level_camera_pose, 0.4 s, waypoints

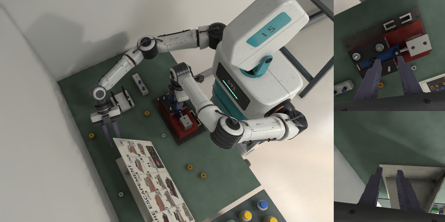R -257 1233 415, 22 75 -63, 95 0 32, 30. L 38 1129 571, 0 100 0, 26 1 -97, 34. Base. Camera 2118, -1 91 42, 100 1 0
R436808354522575437595500532030 L510782393500600500526501403034 B500500500

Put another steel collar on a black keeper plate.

L493787369500600500534500406034
